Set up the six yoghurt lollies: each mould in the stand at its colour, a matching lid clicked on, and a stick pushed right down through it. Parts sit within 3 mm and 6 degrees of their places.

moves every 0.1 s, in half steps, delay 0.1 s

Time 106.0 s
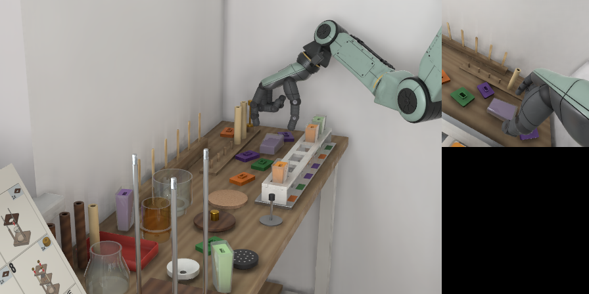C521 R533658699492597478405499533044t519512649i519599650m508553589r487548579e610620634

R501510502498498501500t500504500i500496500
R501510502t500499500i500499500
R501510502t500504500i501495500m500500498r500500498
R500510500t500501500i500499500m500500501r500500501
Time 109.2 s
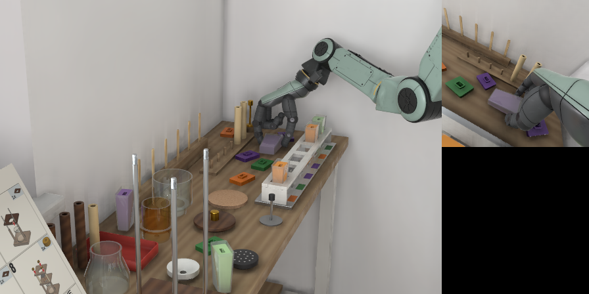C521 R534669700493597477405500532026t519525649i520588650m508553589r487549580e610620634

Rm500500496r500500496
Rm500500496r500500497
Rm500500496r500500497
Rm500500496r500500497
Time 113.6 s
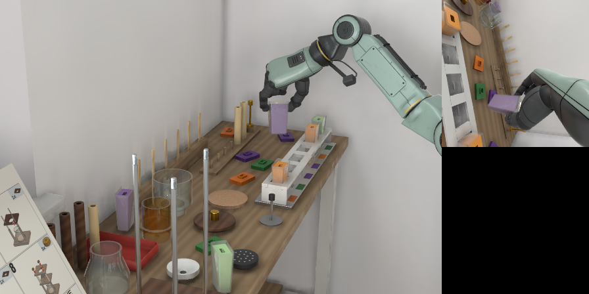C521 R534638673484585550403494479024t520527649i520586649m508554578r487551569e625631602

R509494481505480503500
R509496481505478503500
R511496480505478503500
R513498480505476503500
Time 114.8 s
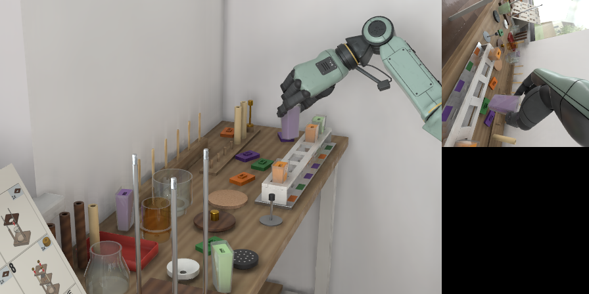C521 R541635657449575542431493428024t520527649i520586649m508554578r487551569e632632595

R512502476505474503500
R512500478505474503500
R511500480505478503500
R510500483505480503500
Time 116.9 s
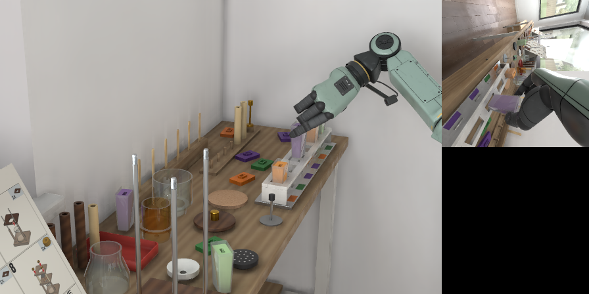C521 R545644647433569528458497409024t520527649i520586649m508554578r487551569e635632592

R500510500
R502510499
R502510499
R500510500
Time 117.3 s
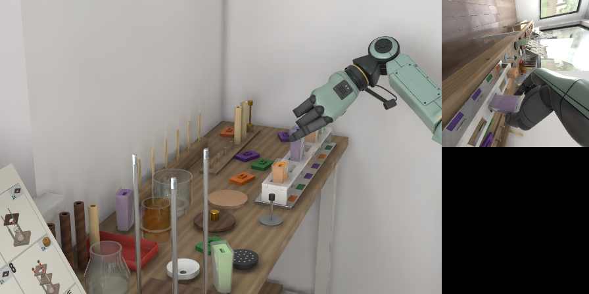C521 R545646647433569528458497409024t520527649i520586649m508554578r487551569e635632591

R500510500
R500510500
R500510500
R500510500
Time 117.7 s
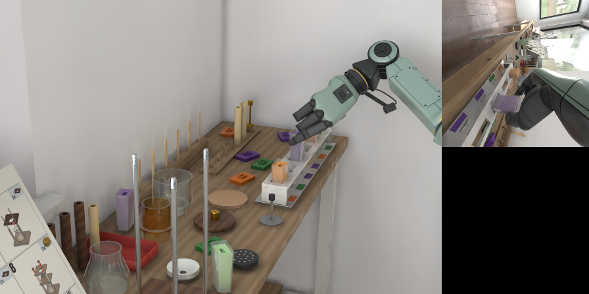C521 R545648647433569528458497409024t520527649i520586649m508554578r487551569e635632591

R500510500
R500510500
R500510500
R500510500t499505499i500494499
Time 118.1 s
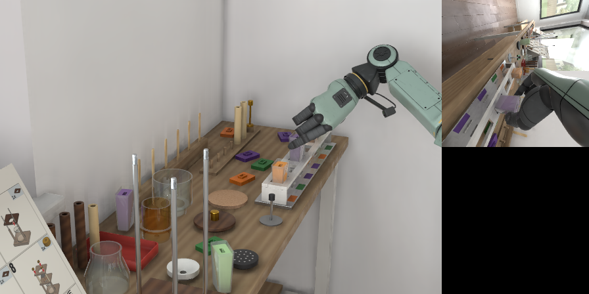C521 R545651647433569528458497409024t520527649i520586649m508554578r487551569e636632590

R499510498
R499510498
R502510499
R502510501
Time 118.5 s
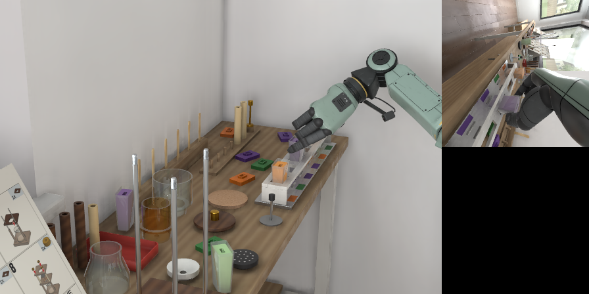C521 R545654647433569528458498409024t519527648i520586649m508554578r487551569e636631589

R500510500
R500512500
R500512500
R500498500
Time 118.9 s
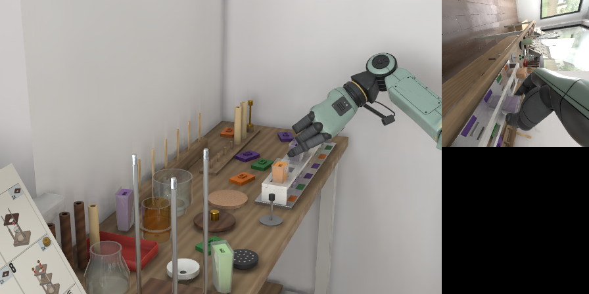C521 R545656647433569528459497409024t518527648i520586649m508554578r487551569e636631589

R500494500
hold
hold
hold
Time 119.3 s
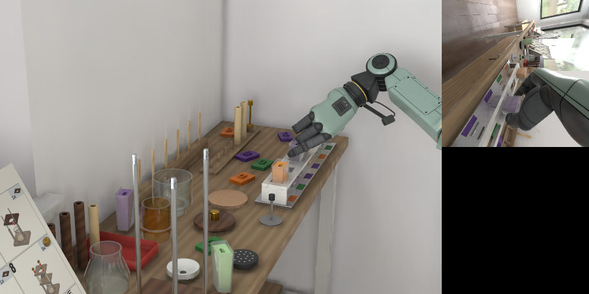C521 R545656647434569528458497409024t519527648i520586649m508554578r487551569e636631589

hold
Rt501504500i501496500
Rt500501500i500499500
Rt500499500i500501500
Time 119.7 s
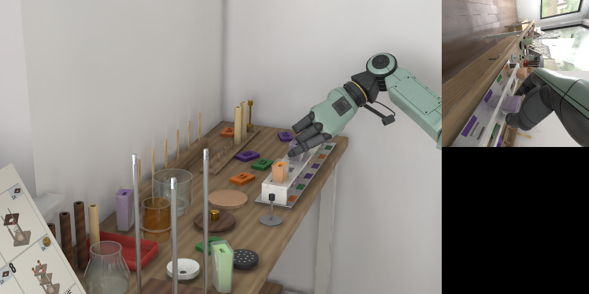C521 R545655647434569528458497409025t519526649i520586650m508554578r487551569e636631589

hold
Rt500499500i500501500
Rt500499500i500501500
Rt500497500i500503500
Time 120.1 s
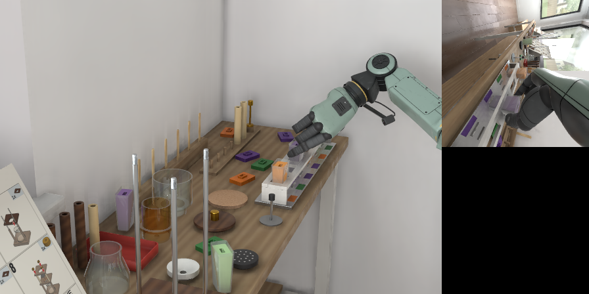C521 R545655647433569528458497409027t519525649i520588650m508554578r487551569e636631589

Rt500494500i500506500m500499503r500499503
Rm500499506r500498506
Rt501496500i500503500m500500507r500499506
Rm500500507r500499506
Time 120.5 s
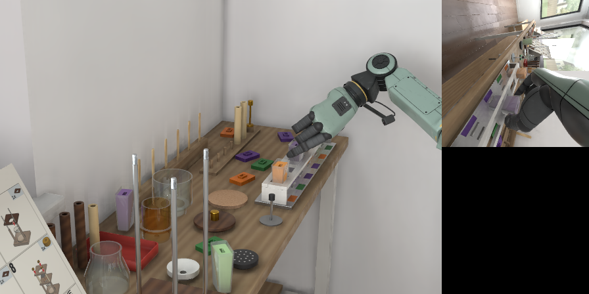C521 R545655647433569528458497409034t519520649i520593650m508553581r487550572e636631589

Rm500500506r500499505
hold
R502490499
R502478499
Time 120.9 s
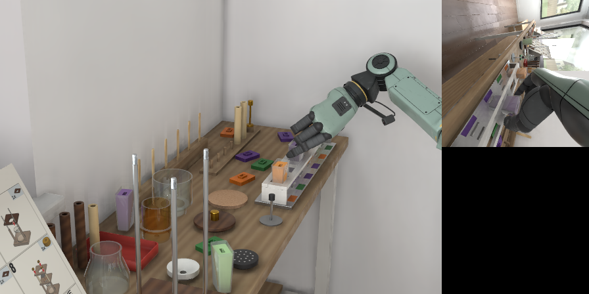C521 R545655647433569528458497409035t519519649i520593650m508553589r487549579e636631589

R502466499
R502458499
R501456498
R498462494500498500500
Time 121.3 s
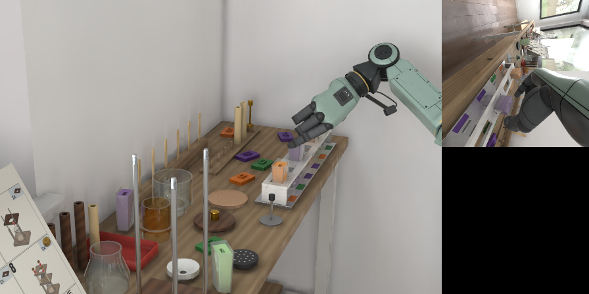C521 R546647647434569529458498409036t519519649i520593650m508553589r487549579e635632591

R491472492
R487480491500500500500
R489488491498504501500
R491492492496506499500
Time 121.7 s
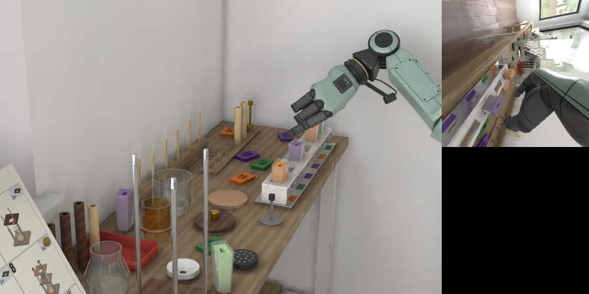C521 R544641645434569529458498409036t519519649i520593650m508553589r487549579e635632592

R489494491493508498500
R484496488493512496500
R477498484493514496500
R471496477491514496500
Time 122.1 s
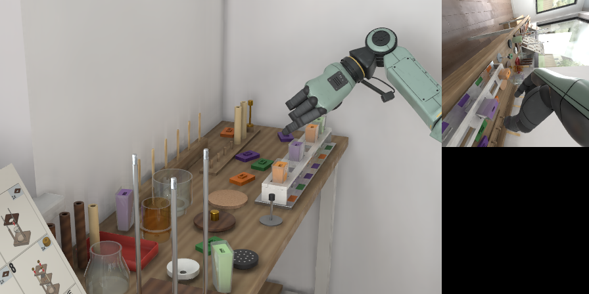C521 R541640643437572530452495412036t519519649i520593650m508553589r487549579e635632591

R460496470488518495500
R452496462486522494500
R444496458484526494500
R442494456482528495500
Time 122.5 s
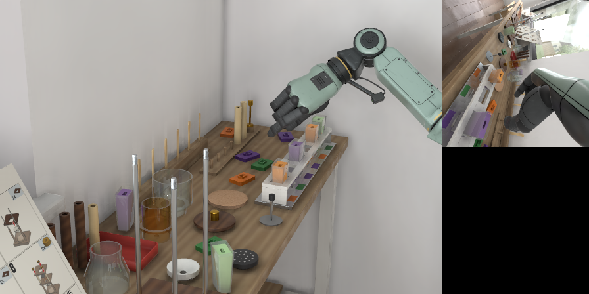C521 R533640637445578532440490421036t519519649i520593650m508553589r487549579e635632592

R441494455481526493500
R441496455481526493500
R439496455482528495500
R439494455482528495500
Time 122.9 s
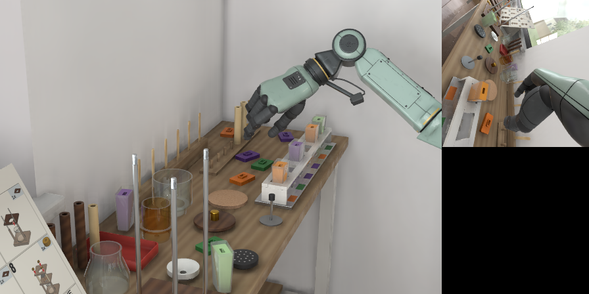C521 R519639625459586531422484440036t519519649i520593650m508553589r487549579e630631595

R439496455481526493500
R439496455481526493500
R440496457481526493500
R440496459483528492500
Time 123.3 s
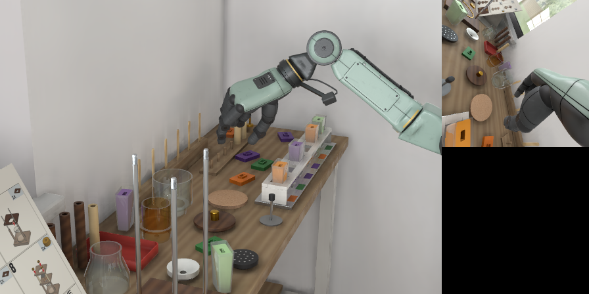C521 R506639615471592526410482460036t519519649i520593650m508553589r487549579e619630597

R440496459483528492500
R440496457481526493500
R440496457482526495500
R442496458484526494500
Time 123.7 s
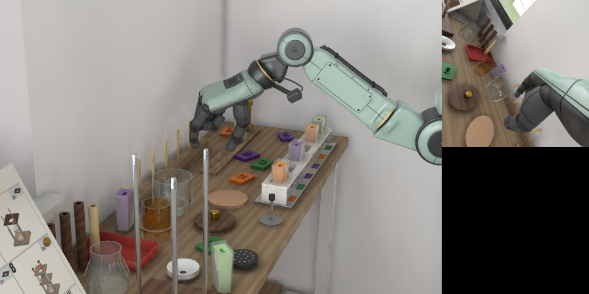C521 R494638606481596519403485480036t519519649i520593650m508553589r487549579e608628596

R447496461484524494500
R453496466486522494500
R463496471488520495500
R469498478488518495500
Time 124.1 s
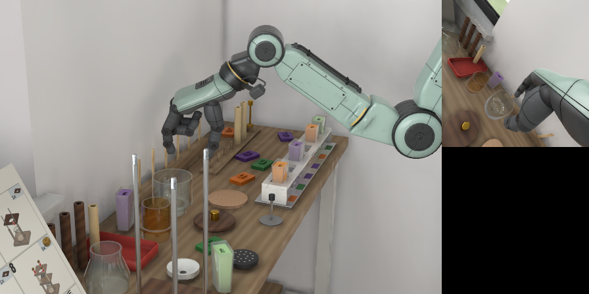C521 R483638597489599510401489501036t519519649i520593650m508553589r487549579e595624594

R477500484488516495500
R480498487491514496500
R480500489494510500500
R479502485
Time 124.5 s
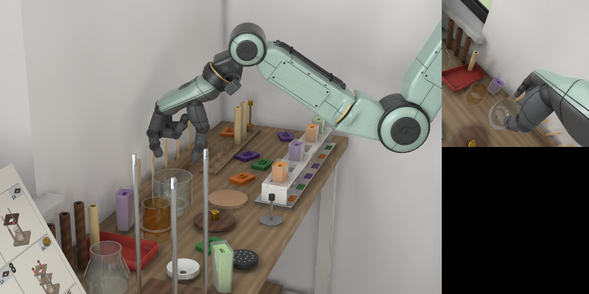C521 R476637592494600502401494515036t519519649i520593650m508553589r487549579e586620592

R471502479
R459504474500500500500
R447512469
R442514465
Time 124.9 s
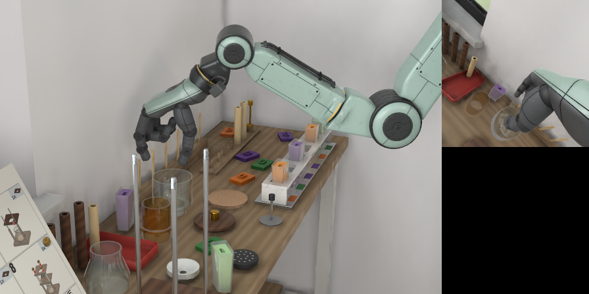C521 R470638588495600501402494516036t519519649i520593650m508553589r487549579e582617591

R447514469
R455512475
R468508482
R480504489
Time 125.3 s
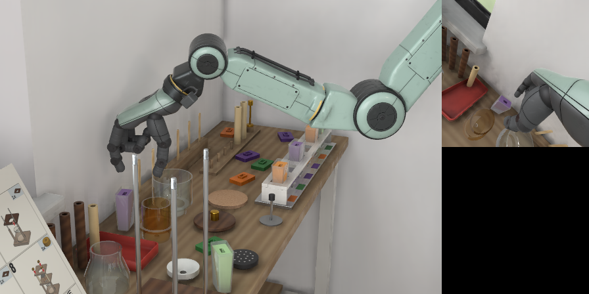C521 R458642581495600502402495516036t519519649i520593650m508553589r487549579e573612588

R491502496
hold
hold
hold
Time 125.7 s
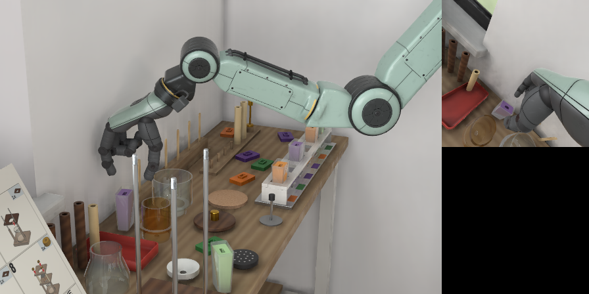C521 R455642580494600502402494517036t519519649i520593650m508553589r487549579e571610587

R496506501t500504500i500497500
R492514502t500505500i500495500
R491518505t500505500
R489520505t500504500i500496500
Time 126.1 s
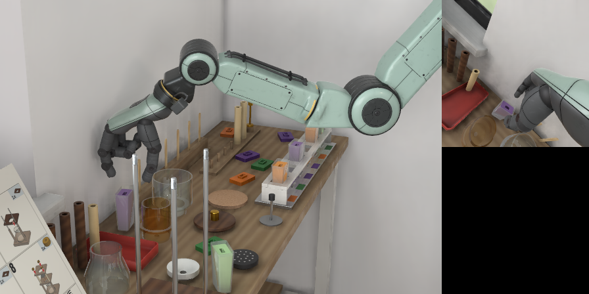C521 R454644580494600502402494516030t520522649i520590650m508553589r487549579e571610587

R491520505t500504500i500496500
R495520504498502501500t500501500i500499500
R497522503t500505499i500495499m500500497r500500498
R498522501t500501500i500499500m500500501r500500501
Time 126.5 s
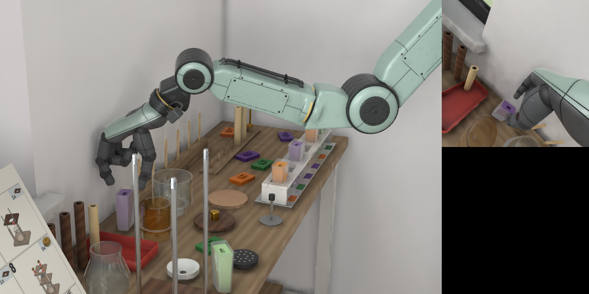C521 R453649581495600501402495517025t520525649i520587650m508553589r487549579e570609588

R500522500t500502500i500498500m500499500r499500500
R500524500t500499501i500502501m500500502r500500501
R500520500t500501500i500499500
R500516500t500505499i500495499m500500498r500500498
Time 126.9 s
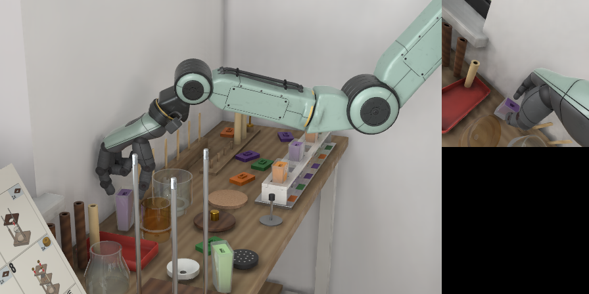C521 R452654581494600501402494517023t520527649i520586650m508552589r486549579e571610588

R500510500t500499500i500499500m500500501r500500501
Rt500498500m500500501r500500501
Ri499502501
Rt500499500
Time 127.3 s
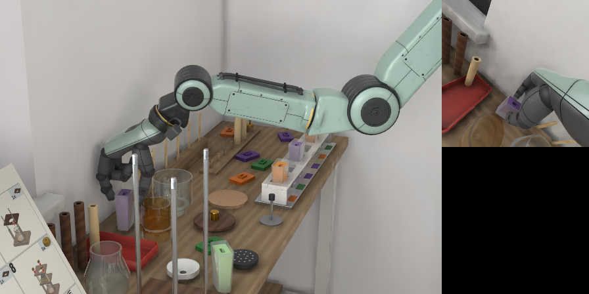C521 R452656581494600501402494517022t520528649i520585650m508552589r487549580e571610588

Rt500502500i500499500
Rt500505500i501495500
Ri501494500
Rt499504500i500494500
Rt500504500i500494500
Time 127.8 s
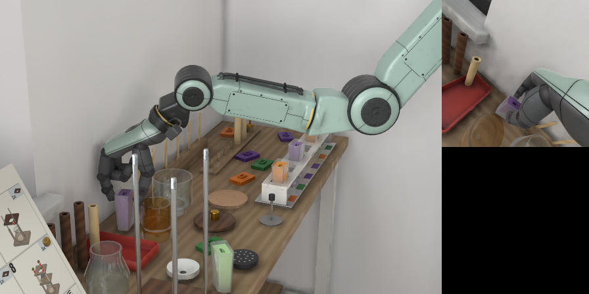C521 R452656581494600501402494517017t520531649i521581650m508552590r487549580e571610588

Ri500494500
Rt500504500i501494500
Rt500501500i500497499
Rt501505499i501494498m500500498r500500498
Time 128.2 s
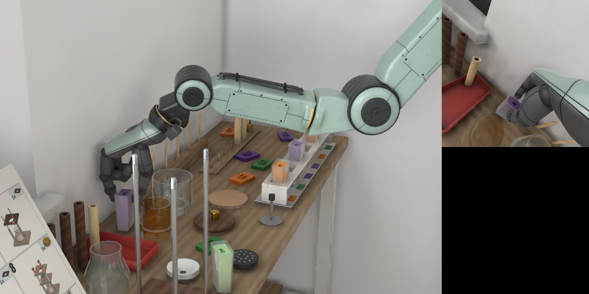C521 R452656581494600501402494517012t519533649i521577651m508552590r487549580e571610588

Rt501508498i501492497m500499496r500500496
Ri501493498
Rt501509498i501492498m500500496r500500496
Rm500500496r500500497
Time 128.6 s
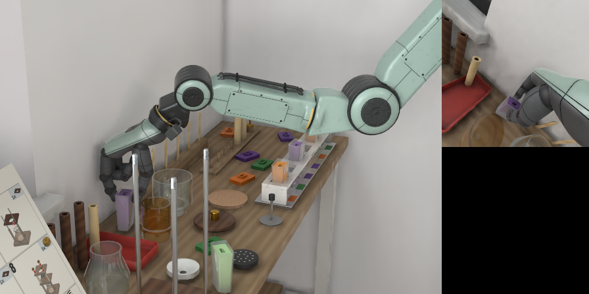C521 R452656581494600501402494517011t520534649i521576650m508552586r487549576e571610588

Rm500500496r500500497
Rm500500496r500500497
hold
Rm500500496r500501497
